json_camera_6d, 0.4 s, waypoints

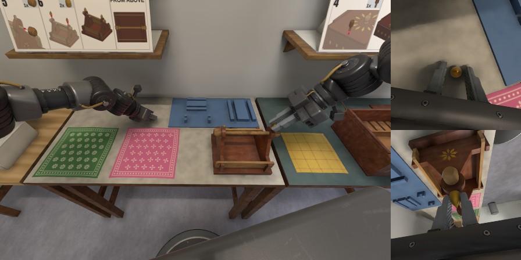R 254 -17 498, -58 52 63, -1 77 -64, 17. L -210 -67 746, 29 15 95, 86 39 -33, 32. Base. Head -15 50. Camera 548, 0 -64 -77
{"right": {"position": [0.254, -0.017, 0.498], "rotation": [0.818, 0.377, 0.434, -0.013, 0.766, -0.642], "gripper": 0.017}, "left": {"position": [-0.210, -0.067, 0.746], "rotation": [0.415, -0.910, 0.013, 0.862, 0.388, -0.327], "gripper": 0.032}, "base": [0.000, 0.000, 0.000], "head": [-0.262, 0.873]}

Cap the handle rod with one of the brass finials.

{"right": {"position": [0.254, -0.011, 0.502], "rotation": [0.820, 0.375, 0.432, -0.012, 0.767, -0.642], "gripper": 0.009}, "left": {"position": [-0.210, -0.067, 0.746], "rotation": [0.415, -0.910, 0.013, 0.862, 0.388, -0.327], "gripper": 0.032}, "base": [0.000, 0.000, 0.000], "head": [-0.261, 0.871]}
